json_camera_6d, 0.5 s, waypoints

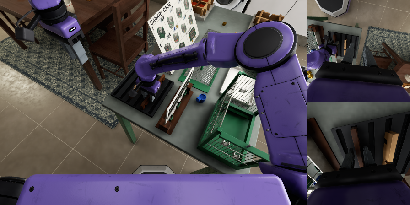R -24 -26 696, 0 50 87, -86 -44 25, 30. L -239 -146 455, 0 50 87, -85 -45 26, 30. Base. Head 0 60. Camera 631, 0 -50 -87
{"right": {"position": [-0.024, -0.026, 0.696], "rotation": [-0.508, 0.746, -0.431, -0.861, -0.440, 0.253], "gripper": 0.030}, "left": {"position": [-0.239, -0.146, 0.455], "rotation": [-0.523, 0.738, -0.427, -0.852, -0.452, 0.263], "gripper": 0.030}, "base": [0.000, 0.000, 0.000], "head": [-0.001, 1.050]}

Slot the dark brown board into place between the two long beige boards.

{"right": {"position": [-0.024, -0.032, 0.687], "rotation": [-0.509, 0.745, -0.431, -0.861, -0.441, 0.253], "gripper": 0.000}, "left": {"position": [-0.239, -0.146, 0.455], "rotation": [-0.523, 0.738, -0.427, -0.852, -0.452, 0.263], "gripper": 0.030}, "base": [0.000, 0.000, 0.000], "head": [0.000, 1.050]}
